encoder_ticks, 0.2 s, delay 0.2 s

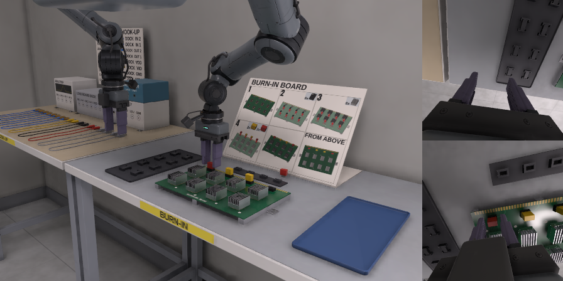R joints 52 -6 -90 60 -72 -34 150, 380 87 46, 0 0 -100, 0 -100 0, 32. L joints 76 80 -123 126 -51 -27 -53, 240 371 123, 0 0 -100, 0 -100 0, 60. Torso joints 630. Base. Camera -408 -631 403, 71 65 -26, 68 -74 1
2640,1982,1028,2730,1224,1658,3755,32,2910,2958,654,3479,1473,1740,1441,60,630,0,0,2048

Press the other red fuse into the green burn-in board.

2654,1998,1050,2773,1182,1654,3787,32,2910,2958,654,3479,1473,1740,1442,60,630,0,0,2048
